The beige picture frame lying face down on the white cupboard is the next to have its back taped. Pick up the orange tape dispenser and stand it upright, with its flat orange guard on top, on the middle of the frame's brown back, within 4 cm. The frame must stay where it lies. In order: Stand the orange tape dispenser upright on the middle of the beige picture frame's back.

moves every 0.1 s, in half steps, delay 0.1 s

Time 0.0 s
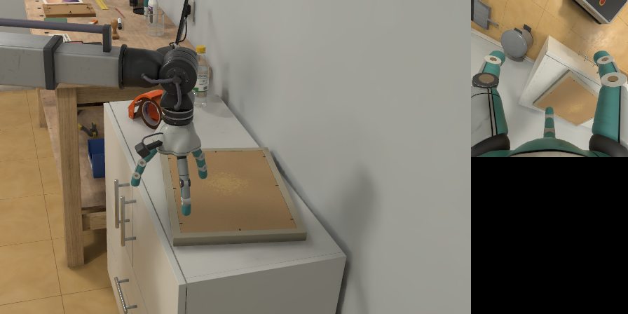C528 R487670524500600500464500593142t500418647i571541647m429541647e462608523

hold
R501500510500502498500
R503500526500506496500
R506500552501510492500t500501500i499500500m501500500
R511498577503516488500t500501500i500500499m500500499
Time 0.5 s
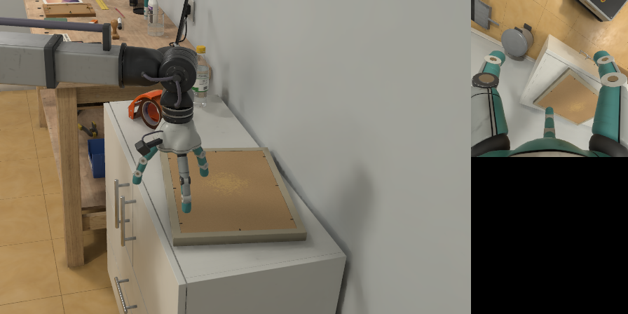C528 R487670527502600500467501594142t500418647i571541647m429541647e461608525

R511498597504520483500t500502501i497498501m503498501
R510496608506524483500t500501500i500499500m500499500
R509496612508524485500t500502500i497498501m503498501
R509496612509524487500t500505501i493496502m507496502
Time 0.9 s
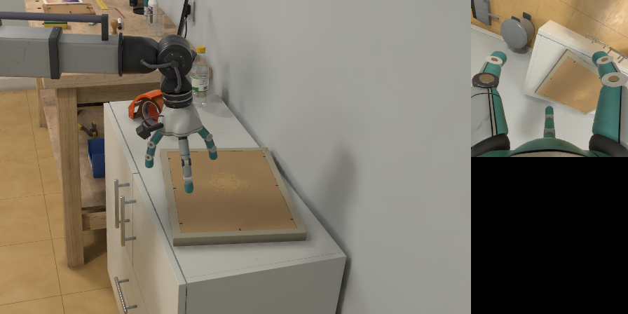C528 R489669547513599501481501598142t500420647i569539647m431539647e458608539

R505496614511522487500t500501500i499500500m501500500
R503494614511522487500t500499499i502501499m498501499
R499494615511522489500t500498499i503502499m497502499
R497494613511522493500i502501499m498501499
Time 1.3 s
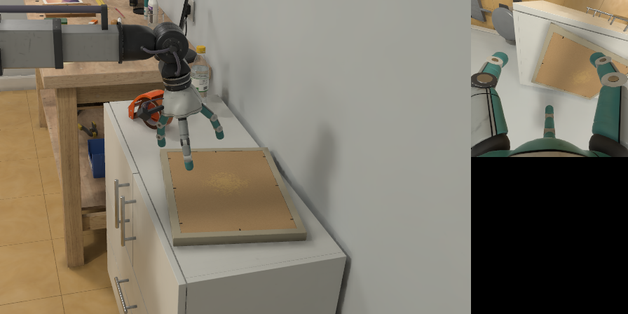C528 R491669570522597505496496600140t500422647i567539647m433539647e454609556

R493494614511522495500t500503501i498499501m502499501
R491494612512522497500t500502500i500501500m500501500
R487496610512522497500i499500500m501500500
R482498609512522499500t500504501i495497502m505497502
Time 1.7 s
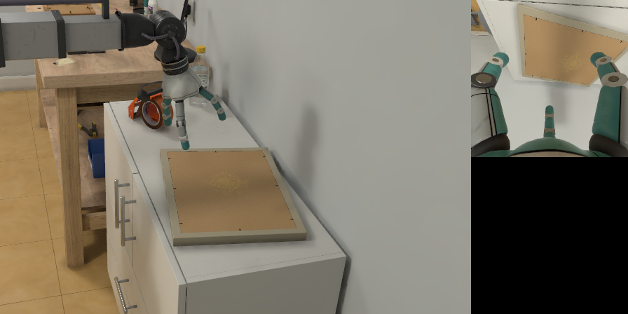C528 R489667592526596508512488599139t500423647i567539647m433539647e451608574

R478500607510520501500t500500499i500500499m500500499
R478500605508520503500t500501500i499499500m501499500
R476500603506522503500t500504501i495497501m505497501
R475500601507522505500t500501500i500500499m500500499
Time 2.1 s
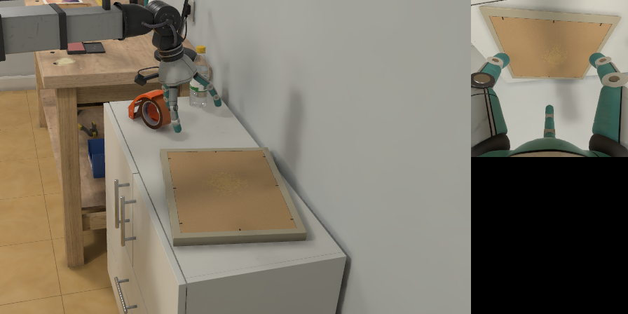C528 R485667614527596510526483595135t500425647i565538647m435538647e447609592

R473502600507522505500t500502500i498499500m502499500
R475502598504522504500t500505501i494497501m506497501
R475502598504522504500t500499500i501500500m499500500
R475502598502522504500t500498499i503501499m497501499
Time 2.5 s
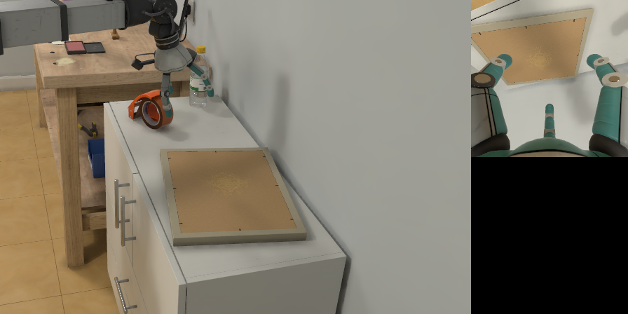C528 R479668634526596509541481589125t500429648i561535648m439535648e445608610

R477502595502522504500i503502498m497502498
R477500593502522502500t500499499i503502499m497502499
R476500591502524502500t500501500i500501500m500501500
R476500591500524502500
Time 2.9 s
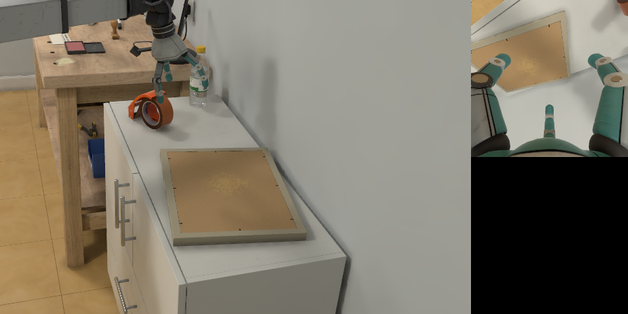C528 R475668653526596506555480581132t500426646i564537647m435537647e442608629

R478502591500522502500t500503501i498499501m502499501
R478500589500522502500t500507501i493496502m507496502
R478500587498524500500t500501500i499499500m502499500
R480500585498524500500t500501500i498498500m502499500
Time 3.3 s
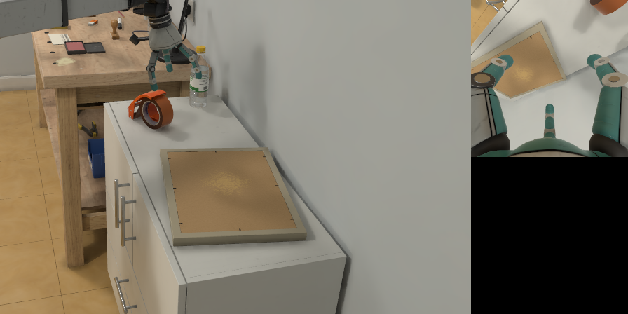C528 R470668671525597502568481571124t500431647i561536648m439536648e439608647

R480500585498524500500t500505501i493495501m507495501
R479500583496522498500t500497500i503501499m497501499
R479498583496522496500t500502500i497498500m503498500
R479498583496524496500t500495499i504503498m495503498
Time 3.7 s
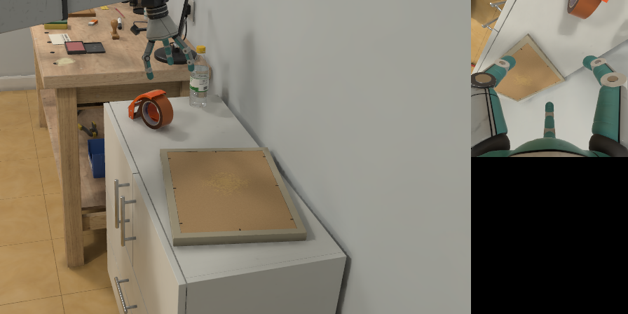C528 R465668687526596495578482560121t500431648i559534648m441534648e436608667

R481496579494524497500
R483496576494524497500
R482494575493524495500
R484494570493522495500i501500500
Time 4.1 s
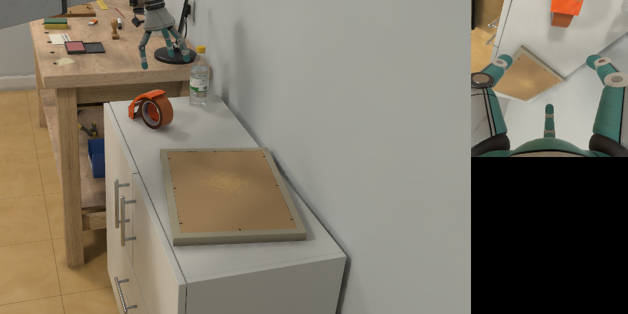C528 R462667703527595487587482546127t500428647i561536647m438536647e433609687

R485494560493518495500
R491496543496514496500
R495496525498508498500
hold
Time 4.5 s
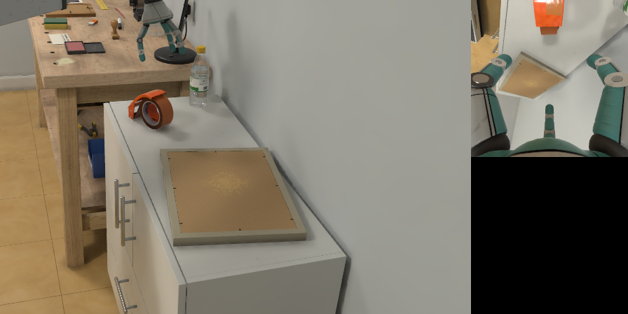C528 R459666714528594480591480536128t500428647i562536647m438536646e431609703

hold
R500500498
hold
R500502500
R500508500e500510500
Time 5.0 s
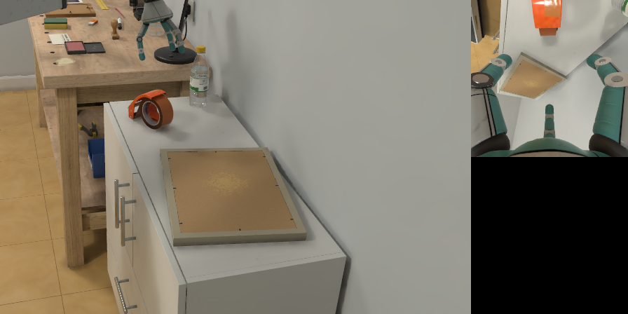C528 R459666714528594480591480536128t500428647i562536647m438536646e431608704

R500522500e500522500
R500538500e500536500
R500554500e504546498
R500564500e506550495
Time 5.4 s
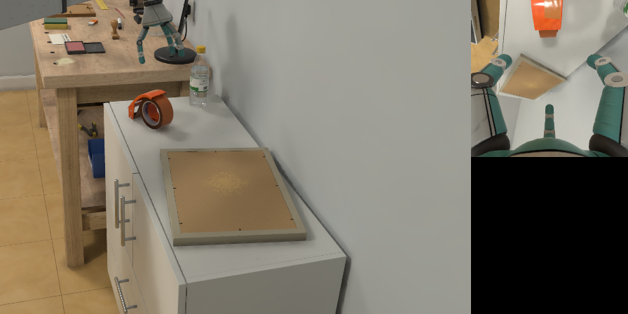C528 R459670714528594480591480536128t500428647i562536647m438536646e431612704

R500562500e506548495
R500558500e502548500
R500560500e500548500
R500558500e500548500
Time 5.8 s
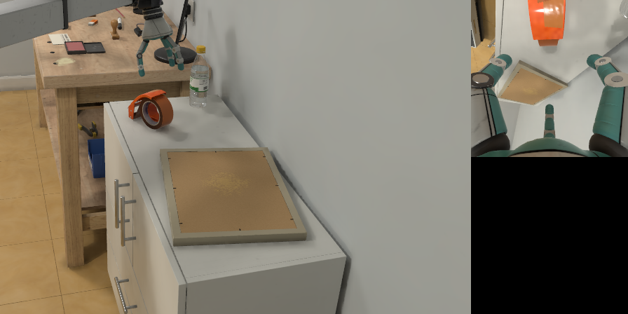C528 R459681714527594481592481536128t500428647i562536647m438536646e431622704

R500558498e500548500
R500556500e500548500
R500552500e498548502
R500540500e496542504
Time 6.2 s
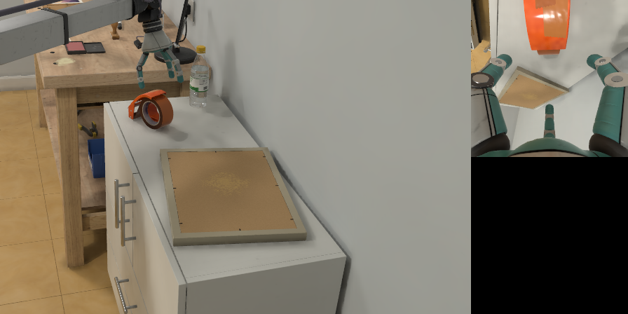C528 R459690714527594481591481536128t500428647i562536647m438536646e431632704

hold
hold
hold
hold
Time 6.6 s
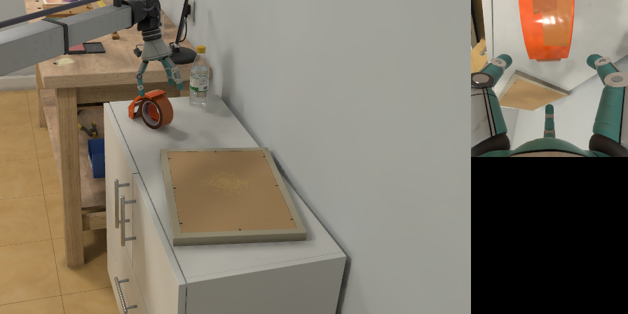C528 R459696714528594480591480536128t500428647i562536647m438536646e430638704

hold
R502504500
R500516500e500516500
R500532500e500532500
R500548500e502542498
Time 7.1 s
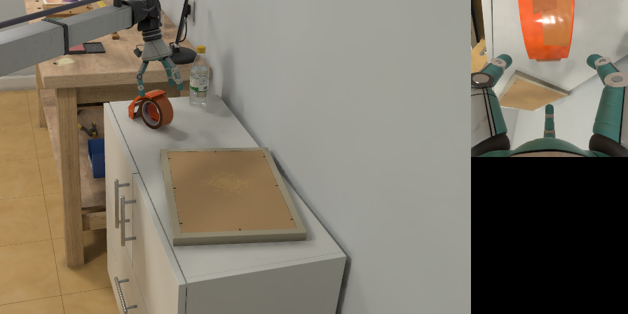C528 R459697714528594480591480536128t500428647i562536647m438536646e431639704

R500560500e506548497
R500562500e506550495
R500558500e502548498
R500556500e500548500
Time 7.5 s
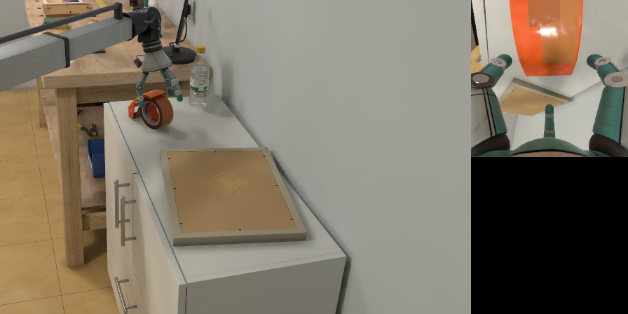C528 R459706714527594481592481536128t500428647i562536647m438536646e431648704

R500546500e496548502
R500530500e496532502
R500510500
hold
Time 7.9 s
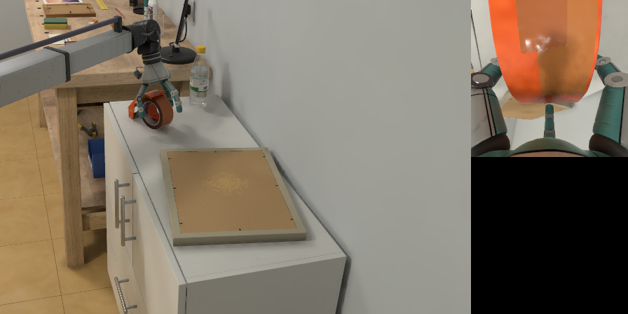C528 R459715714528594480591480536128t500428647i562536647m438536646e431657704

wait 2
Rt500501500i499500500m501499500
Rt500505500i496498500m504498500
Rm505497500
Ri496497500m505497500
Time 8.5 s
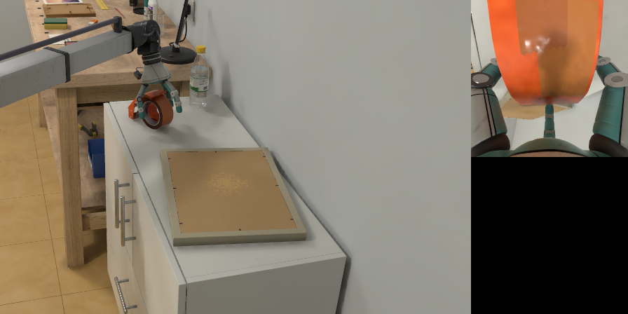C528 R459715714528594480591480536125t500429647i561535647m439535646e431657704

Rt500502500i496497500m505497500
Rt500502500i496497500m505497500
Rt500502500i495498500m505497500
Rt500503500i495498500m505497500
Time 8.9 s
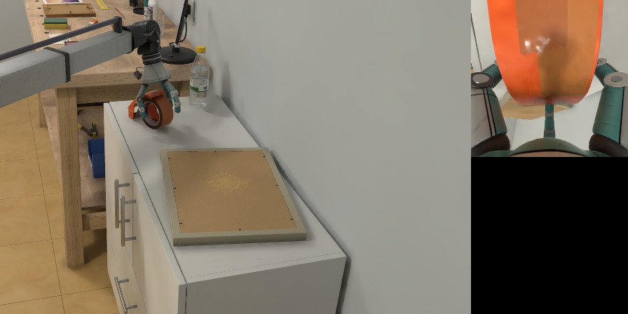C528 R459715714528594480591480536112t500434647i556532646m446531646e431657704

Rt500503500i495498500m505497500
Rt500504500i495497500m505497500
Rt500504500i495497500m505497500
Rt500504500i495497500m505497500
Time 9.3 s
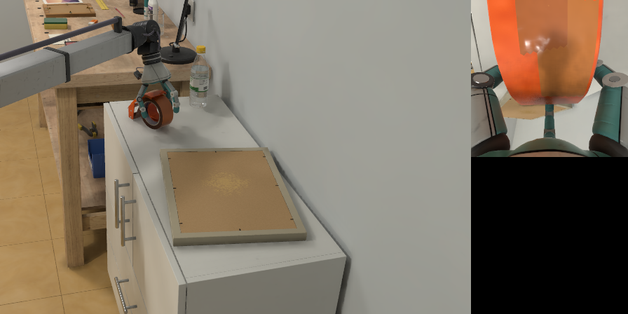C528 R459715714528594480591480536101t500438647i550529646m452528646e431657704

Rt500504500i495497500m505497500
Rt500504500i495497500m505497500
Rt500504500i496497500m505497500
Rt500504500i496497500m505497500
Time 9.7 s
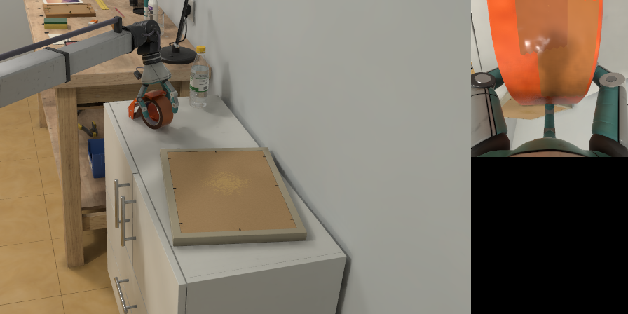C528 R459715714528594480591480536089t500443647i544526646m457525646e431657704

Rt500504500i496497500m504497500
Rt500504500i496498500m504498500
Rt500504500i496498500m504498500
Rt500505500i496498500m504498500
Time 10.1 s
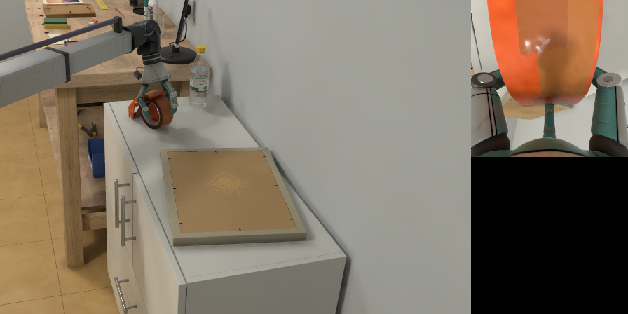C528 R459715714528594480591480536079t500448647i540523646m462522646e431657704

Rt500505500i496498500m504498500
Rt500505500i496498500m504498500
Rt500505500i496498500m504498500
Rt500505500i496498500m504498500
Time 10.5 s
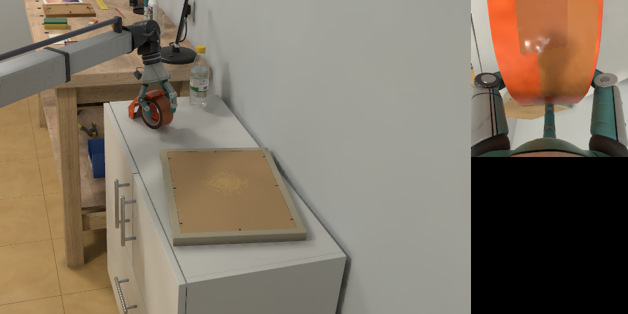C528 R459715714528594480591480536068t500454647i536521646m466520646e431657704

Rt500505500i496498500m504498500
Rt500505500i496497500m504498500
Rt500505500i496497500m504497500
Rt500506500i496497500m504497500
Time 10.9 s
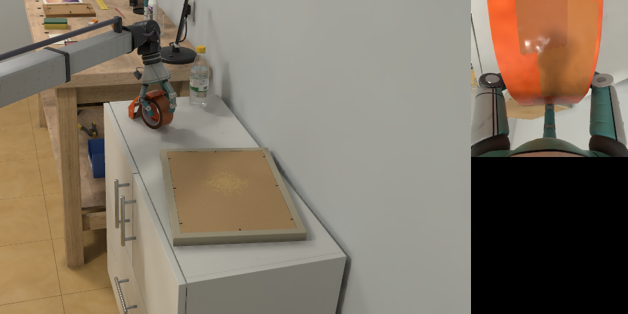C528 R459715714528594480591480536057t500460647i531518647m471517646e431657704

Rt500506500i496498500m504498500
Rt500506500i496498500m504498500
Rt500506500i496498500m504498500
Rt500506500i495498500m504498500
